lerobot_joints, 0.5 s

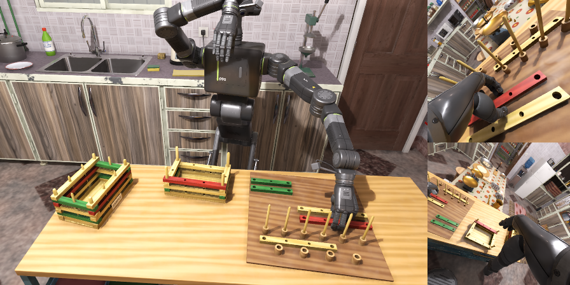R joints 129 8 -71 88 -90 109 -100, 368 49 502, 0 0 -100, 100 0 0, 96, tips 15 -12 123, 21 106 124, 4 106 125, -13 107 122, -28 104 102. L joints 75 44 -90 32 99 -38 -8, 641 517 27, 0 0 -100, -99 -12 0, 34, tips 15 -22 124, 24 -71 126, 7 -71 125, -10 -40 66, -22 -39 60. Torso joints 351. Base. Camera 1446 273 806, -82 -21 -54, -26 97 2
{"right_j1.pos": 128.6, "right_j2.pos": 7.7, "right_j3.pos": -71.2, "right_j4.pos": 87.7, "right_j5.pos": -89.5, "right_j6.pos": 108.8, "right_j7.pos": -99.6, "right_grip.pos": 100, "right_thumb_x.pos": 15.0, "right_thumb_y.pos": -12.0, "right_thumb_z.pos": 123.1, "right_index_x.pos": 21.1, "right_index_y.pos": 105.7, "right_index_z.pos": 124.2, "right_middle_x.pos": 4.0, "right_middle_y.pos": 106.2, "right_middle_z.pos": 125.3, "right_ring_x.pos": -12.5, "right_ring_y.pos": 106.7, "right_ring_z.pos": 121.6, "right_little_x.pos": -28.1, "right_little_y.pos": 104.4, "right_little_z.pos": 102.2, "left_j1.pos": 74.8, "left_j2.pos": 43.8, "left_j3.pos": -90.2, "left_j4.pos": 31.9, "left_j5.pos": 98.8, "left_j6.pos": -37.7, "left_j7.pos": -8.3, "left_grip.pos": 35, "left_thumb_x.pos": 14.9, "left_thumb_y.pos": -22.3, "left_thumb_z.pos": 124.4, "left_index_x.pos": 23.7, "left_index_y.pos": -71.2, "left_index_z.pos": 125.6, "left_middle_x.pos": 6.7, "left_middle_y.pos": -71.2, "left_middle_z.pos": 125.3, "left_ring_x.pos": -9.9, "left_ring_y.pos": -39.9, "left_ring_z.pos": 66.1, "left_little_x.pos": -21.5, "left_little_y.pos": -38.8, "left_little_z.pos": 59.7, "t1.pos": 351.0, "forward.pos": 0.0, "left.pos": 0.0, "turn_left.pos": 0.0}

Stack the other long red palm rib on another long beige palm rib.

{"right_j1.pos": 128.6, "right_j2.pos": 7.7, "right_j3.pos": -71.2, "right_j4.pos": 87.8, "right_j5.pos": -89.5, "right_j6.pos": 108.8, "right_j7.pos": -99.6, "right_grip.pos": 100, "right_thumb_x.pos": 14.9, "right_thumb_y.pos": -11.9, "right_thumb_z.pos": 123.1, "right_index_x.pos": 21.1, "right_index_y.pos": 105.6, "right_index_z.pos": 124.3, "right_middle_x.pos": 3.9, "right_middle_y.pos": 106.2, "right_middle_z.pos": 125.3, "right_ring_x.pos": -12.6, "right_ring_y.pos": 106.7, "right_ring_z.pos": 121.6, "right_little_x.pos": -28.2, "right_little_y.pos": 104.3, "right_little_z.pos": 102.2, "left_j1.pos": 74.3, "left_j2.pos": 43.5, "left_j3.pos": -89.9, "left_j4.pos": 31.4, "left_j5.pos": 98.9, "left_j6.pos": -37.4, "left_j7.pos": -8.7, "left_grip.pos": 26, "left_thumb_x.pos": 14.9, "left_thumb_y.pos": -27.3, "left_thumb_z.pos": 124.4, "left_index_x.pos": 23.7, "left_index_y.pos": -65.2, "left_index_z.pos": 125.6, "left_middle_x.pos": 6.7, "left_middle_y.pos": -66.2, "left_middle_z.pos": 125.3, "left_ring_x.pos": -10.0, "left_ring_y.pos": -40.0, "left_ring_z.pos": 66.3, "left_little_x.pos": -21.1, "left_little_y.pos": -39.3, "left_little_z.pos": 59.4, "t1.pos": 351.0, "forward.pos": 0.0, "left.pos": 0.0, "turn_left.pos": 0.0}
